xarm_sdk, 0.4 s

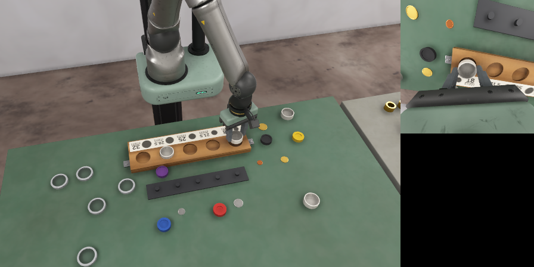R 398 176 55, 0 0 -100, 27 -96 -1, 45. Base. Camera 1066 -98 919, -62 14 -77, 22 98 0
arm.set_servo_cartesian([397.8, 175.6, 54.9, -179.7, 0.1, 15.9])
arm.set_gripper_position(345)
base.move(0.0, 0.0, 0.0)

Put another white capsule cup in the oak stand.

arm.set_servo_cartesian([398.8, 174.4, 47.0, -179.7, 0.1, 15.9])
arm.set_gripper_position(268)
